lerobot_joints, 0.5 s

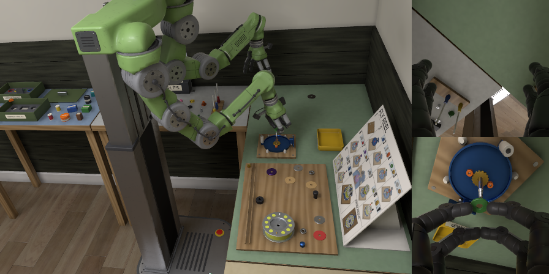R joints -47 20 7 87 135 120 60, 458 178 93, 24 16 -96, -57 82 0, 16, tips 19 -16 131, 18 15 131, -18 6 130, -18 -6 130. L joints 49 -27 89 53 116 152 -158, 333 485 179, 0 0 -100, 70 -71 0, 126, tips 18 74 147, 18 -74 147, -18 -74 147, -18 74 147. Torso joints 748. Base. Camera 538 -1178 1041, -24 78 -58, 97 21 -12
{"right_j1.pos": -46.5, "right_j2.pos": 19.8, "right_j3.pos": 7.2, "right_j4.pos": 87.1, "right_j5.pos": 135.3, "right_j6.pos": 120.3, "right_j7.pos": 59.7, "right_grip.pos": 13, "right_thumb_x.pos": 18.5, "right_thumb_y.pos": -16.3, "right_thumb_z.pos": 131.3, "right_index_x.pos": 18.4, "right_index_y.pos": 15.5, "right_index_z.pos": 131.3, "right_middle_x.pos": -18.4, "right_middle_y.pos": 5.8, "right_middle_z.pos": 130.0, "right_ring_x.pos": -18.4, "right_ring_y.pos": -6.4, "right_ring_z.pos": 129.7, "left_j1.pos": 48.8, "left_j2.pos": -27.3, "left_j3.pos": 89.3, "left_j4.pos": 52.5, "left_j5.pos": 116.3, "left_j6.pos": 152.4, "left_j7.pos": -158.0, "left_grip.pos": 100, "left_thumb_x.pos": 18.4, "left_thumb_y.pos": 74.0, "left_thumb_z.pos": 146.6, "left_index_x.pos": 18.4, "left_index_y.pos": -74.1, "left_index_z.pos": 146.5, "left_middle_x.pos": -18.4, "left_middle_y.pos": -74.1, "left_middle_z.pos": 146.5, "left_ring_x.pos": -18.4, "left_ring_y.pos": 74.1, "left_ring_z.pos": 146.5, "t1.pos": 748.1, "forward.pos": 0.0, "left.pos": 0.0, "turn_left.pos": 0.0}

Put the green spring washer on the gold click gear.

{"right_j1.pos": -46.7, "right_j2.pos": 19.2, "right_j3.pos": 5.7, "right_j4.pos": 86.4, "right_j5.pos": 137.8, "right_j6.pos": 116.0, "right_j7.pos": 62.4, "right_grip.pos": 1, "right_thumb_x.pos": 18.5, "right_thumb_y.pos": -11.4, "right_thumb_z.pos": 128.3, "right_index_x.pos": 18.4, "right_index_y.pos": 8.4, "right_index_z.pos": 127.4, "right_middle_x.pos": -18.4, "right_middle_y.pos": 1.9, "right_middle_z.pos": 128.0, "right_ring_x.pos": -18.4, "right_ring_y.pos": -3.1, "right_ring_z.pos": 127.7, "left_j1.pos": 48.8, "left_j2.pos": -27.3, "left_j3.pos": 89.3, "left_j4.pos": 52.5, "left_j5.pos": 116.3, "left_j6.pos": 152.4, "left_j7.pos": -158.0, "left_grip.pos": 100, "left_thumb_x.pos": 18.4, "left_thumb_y.pos": 74.0, "left_thumb_z.pos": 146.6, "left_index_x.pos": 18.4, "left_index_y.pos": -74.1, "left_index_z.pos": 146.5, "left_middle_x.pos": -18.4, "left_middle_y.pos": -74.1, "left_middle_z.pos": 146.5, "left_ring_x.pos": -18.4, "left_ring_y.pos": 74.1, "left_ring_z.pos": 146.5, "t1.pos": 748.1, "forward.pos": 0.2, "left.pos": 0.1, "turn_left.pos": 0.0}
